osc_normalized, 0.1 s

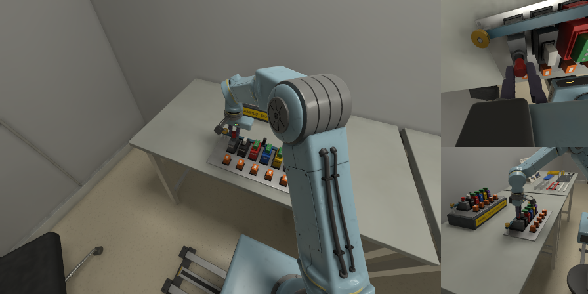R 494 378 109, 0 0 -100, 0 -100 0, 18. Base. Head 24 50. Camera 11 216 616, 59 26 -77, 41 -91 0

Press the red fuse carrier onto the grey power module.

[0.000, 0.000, 0.000, 0.000, 0.000, 0.000, 1.00, 0.000, 0.000, 0.000, 0.000, 0.000]
